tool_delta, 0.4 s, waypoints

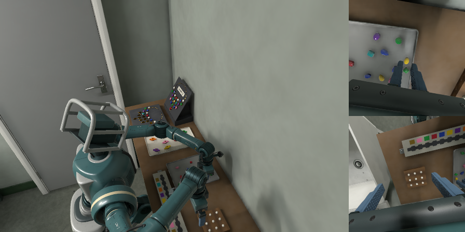R 43 888 504, 0 100 0, -31 0 95, 110. L 119 1077 802, 1 100 0, 22 -1 -98, 19. Base. Camera 1124, -3 63 78, 100 5 0

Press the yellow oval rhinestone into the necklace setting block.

L500500521 B500500500
